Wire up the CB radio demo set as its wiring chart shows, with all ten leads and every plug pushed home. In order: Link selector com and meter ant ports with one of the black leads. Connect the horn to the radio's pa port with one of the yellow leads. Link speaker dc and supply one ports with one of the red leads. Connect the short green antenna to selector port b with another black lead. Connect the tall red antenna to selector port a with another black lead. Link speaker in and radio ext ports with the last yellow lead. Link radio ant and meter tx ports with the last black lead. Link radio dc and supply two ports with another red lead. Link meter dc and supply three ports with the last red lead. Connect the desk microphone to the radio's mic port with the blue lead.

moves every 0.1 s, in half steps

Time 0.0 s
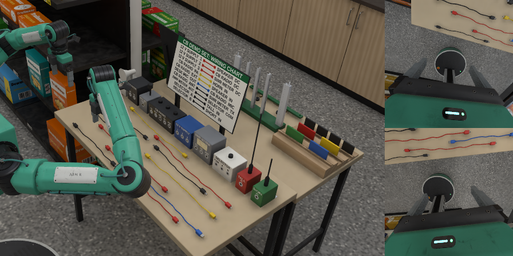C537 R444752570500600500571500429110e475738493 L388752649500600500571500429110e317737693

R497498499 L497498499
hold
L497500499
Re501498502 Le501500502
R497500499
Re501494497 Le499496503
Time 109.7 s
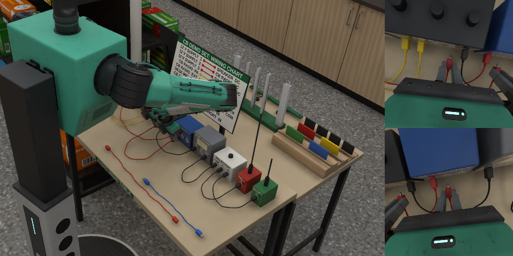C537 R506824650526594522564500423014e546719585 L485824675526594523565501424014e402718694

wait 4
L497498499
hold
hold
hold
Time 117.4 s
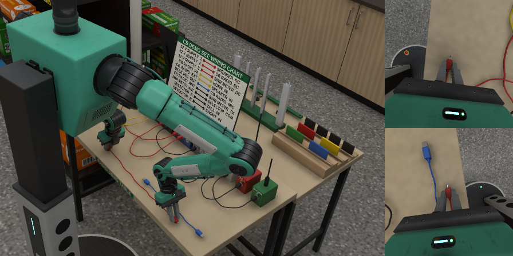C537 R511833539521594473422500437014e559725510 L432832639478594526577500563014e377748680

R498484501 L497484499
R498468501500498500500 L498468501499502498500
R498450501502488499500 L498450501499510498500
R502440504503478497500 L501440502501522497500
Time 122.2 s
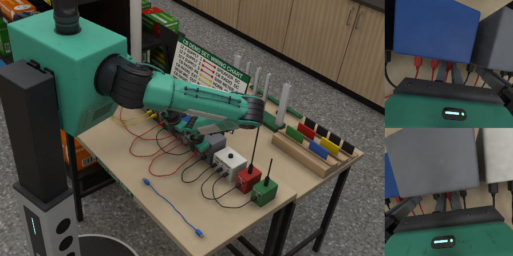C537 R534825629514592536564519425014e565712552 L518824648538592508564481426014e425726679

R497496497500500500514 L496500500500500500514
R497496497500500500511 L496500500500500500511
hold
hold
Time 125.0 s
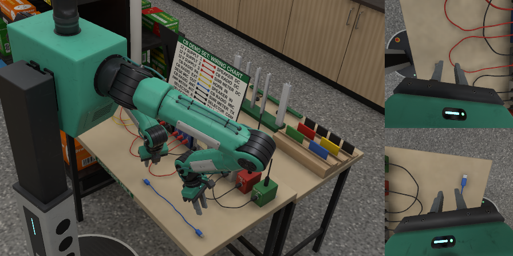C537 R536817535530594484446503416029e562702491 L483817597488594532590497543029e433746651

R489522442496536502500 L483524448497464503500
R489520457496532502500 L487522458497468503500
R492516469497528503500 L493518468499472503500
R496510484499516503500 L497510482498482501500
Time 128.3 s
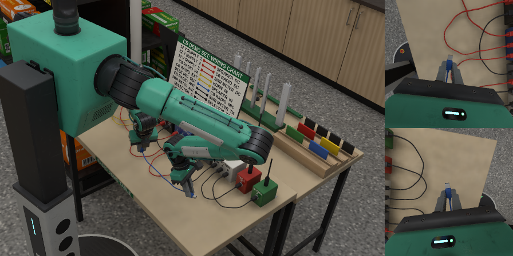C537 R525812553530594483452500412014e565712512 L472812616489594532594499533014e424735673

R462492593500474500500 L475494577501526502500
R462496593500474500500 L475496575500526500500
R461498594502476499500 L474498573500524500500
R455500596502476499500 L474500573500524500500
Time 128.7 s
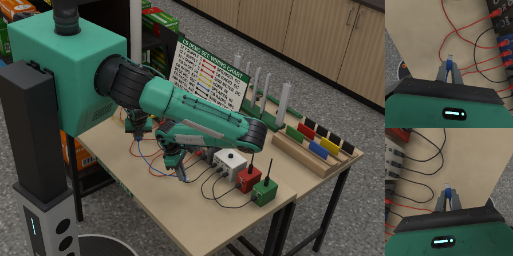C537 R516811577533594490472500404014e564719532 L466812635496594534599500512014e415726685

R454500594500474500500 L476500573500526500500
R457500595500474500500 L477500572500526500500
R455502596500474500500e471512598 L479500571500526500500e441474535
R454502599502474499500 L479500569500526500500
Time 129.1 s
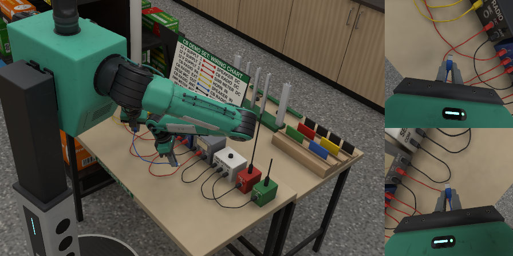C537 R507812598534594496491499400014e559724553 L462812651503594534600500492014e404719693

R452500600502474499500 L477500570502526499500
R453500597500474500500 L479500569502524499500
R455500596501474502500 L480500568500524500500
R458502597501474502500 L481500570500526500500
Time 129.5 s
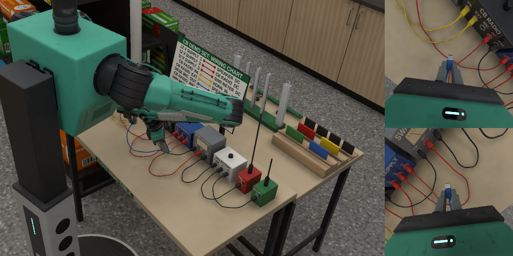C537 R497813620534594503511500401014e551725573 L457812666509594533596500473014e393711699

R455502596500474500500 L480502568500526500500
R454500599502474499500 L481500570500526500500
R454500599503474501500 L481500570500526500500
R456500598501474502500 L482500568499524498500e450480510
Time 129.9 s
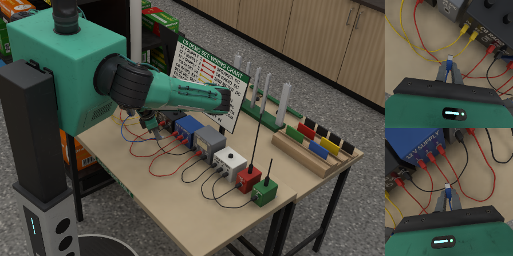C537 R487813641533594510530499405014e540725588 L453813682516594531589500454014e383704703

R458502597500474500500 L484500567500524500500e439496505
R458504599502474499500 L484504567500526500500e447498502
R465510601503474501500 L490512567502526499500e466496501
R474518599501474502500 L501518566502526499500e480506498
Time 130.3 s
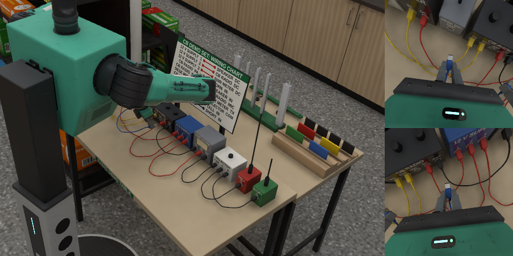C537 R479815664530594516548499412014e527724601 L450815697522594527579500438014e372702704

R486530588500474500500 L514530555500526500500e503514497
R495536573502476499500 L524536542500524500500
R504536552503480501500 L525534529502518499500
R509528533503488501500 L518526518502512499500e524520495
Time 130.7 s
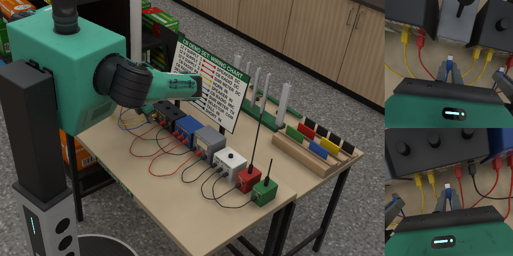C537 R477822681527594521562499422014e516726608 L455822708526594523567500426014e375705703

R507514512503494501500 L509512505500506500500e511516495
R503502501 L502500499e506508498
Le502502499
hold
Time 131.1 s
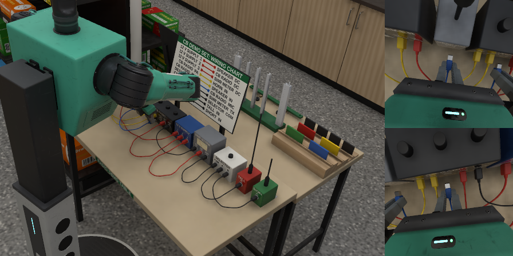C537 R477824683526594522565500424014e515727608 L456824709527594522565500424014e375707703

hold
hold
R503498497 L501498497
R502498495 L502498495
hold
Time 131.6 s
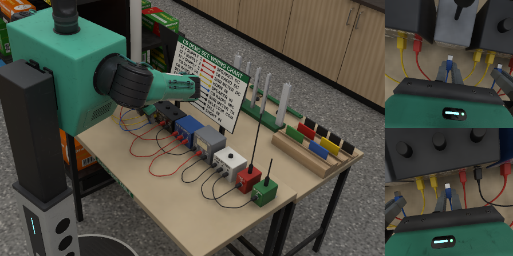C537 R478825683526594522564500424014e515727607 L456824709527594522565500424014e375707703

R501498497499500498500
L499498498
hold
R506498500 L499498503
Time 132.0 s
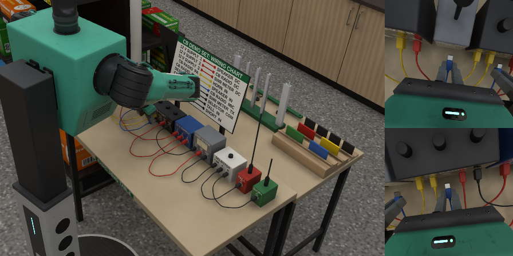C537 R478825683527594522564499424014e515727608 L456824709527594522565500424014e375707703

R517496506501498502500 L499498509
R520496507 L503498512501502502500
L509498511
R508498503 L515496509
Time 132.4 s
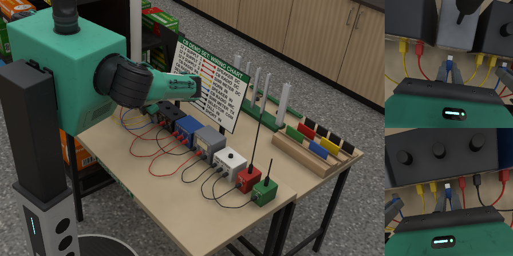C537 R481824684526594522565500424014e516727607 L456825711526594522564500423014e377706703

R512498508 L516496508
R515498511 L518498512
R518498512 L519498514
R524498516 L519498514
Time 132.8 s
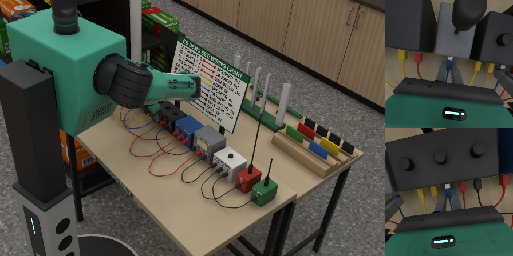C537 R483824686525594521565500424014e515726608 L460824714526594522564500423014e380706703

R531498522 L522498517
R525500520 L522498517
R519502514
R513502510 L509498507
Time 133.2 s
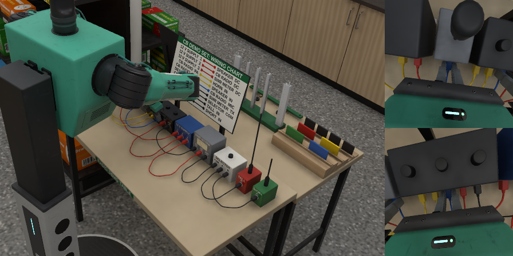C537 R485824688525595521565499424014e514726608 L461824715525595521564500423014e383706702

R503502501 L500498500
R498502496 L496498495
hold
hold
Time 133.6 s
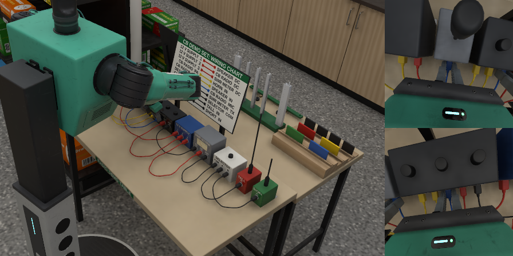C537 R485824688526594522565500424014e515726608 L461825715526594522564500423014e382706703

L498498496
hold
hold
R501500497500500500514 L498498496500500500514
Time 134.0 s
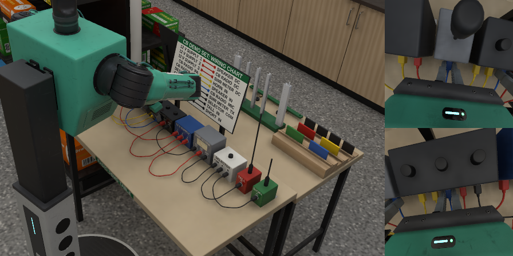C537 R485824688526594522565500424014e515726608 L461825715526594522564500423014e381706703

R501500497500500500511 L498498496500500500511
hold
hold
R500494496 L498492496
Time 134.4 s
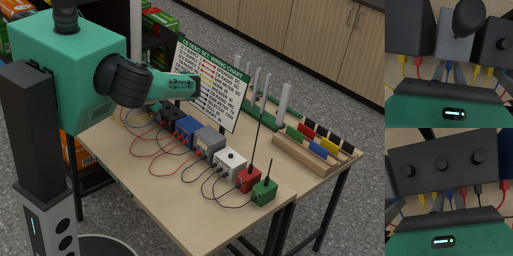C537 R485825688526594522565500424025e515726608 L461825715526594522564500423025e381706703

R498474494 L497472493
R494452490 L494450490
R488440481 L485438485500500500505
R482440471500500500505 L476438478
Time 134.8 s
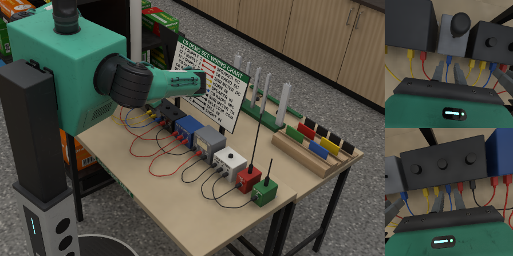C537 R483815685526594522565500424025e520721608 L459814713526594522564500423030e376701704

R470444454 L463446461
R462450438500500500506 L451452449e450472503
R457460427 L445460440e446478500
R453468422500500500503 L441466435500500500506e445486497
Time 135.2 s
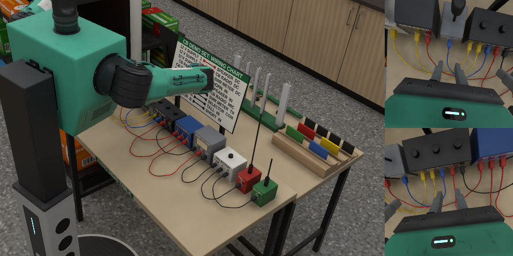C537 R474805672526594523565500424035e526716606 L448805702526594522564500423036e364695705

R453470422 L443470435e433504490
R456472423498500501503 L445472438e431516485
R459474426 L446476442
R465476435 L453476448500500500504
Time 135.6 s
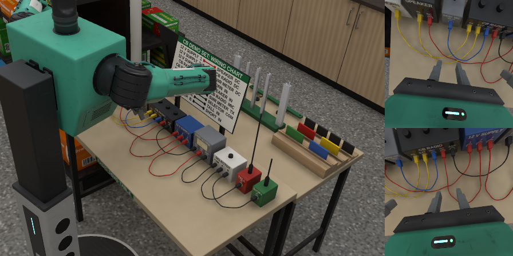C537 R465799656526594523565500424038e529716605 L436799690527594522564500423040e349696702

R473482449 L466482458
R480488463 L475488469
R490494480 L487494484
R496498491500500500505
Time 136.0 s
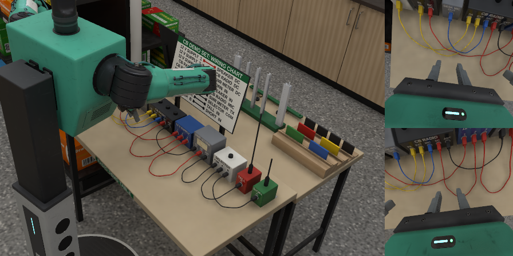C537 R461797650526594522565500424041e529716605 L431797685527594522564500423040e343695701

hold
R501498497500500500497
hold
hold
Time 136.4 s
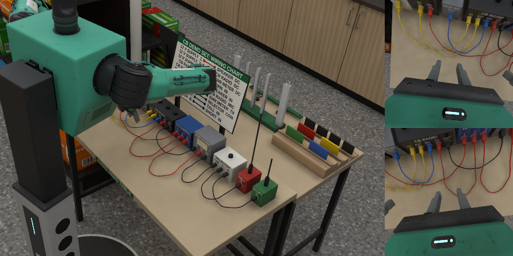C537 R461797650526594522565500424040e529716605 L431797685527594522564500423040e343695701

hold
hold
hold
hold
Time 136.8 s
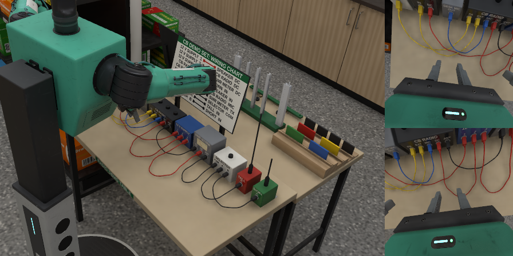C537 R461797650526594522565500424040e529716605 L431797685527594522564500423040e343695701

hold
hold
hold
hold
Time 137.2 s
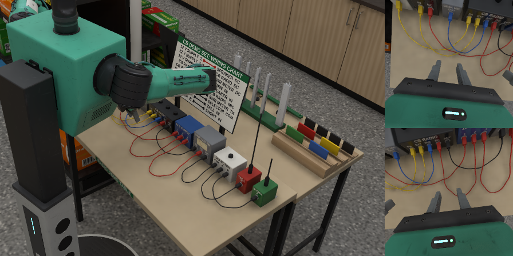C537 R461797650526594522565500424040e529716605 L431797685527594522564500423040e343695701

done
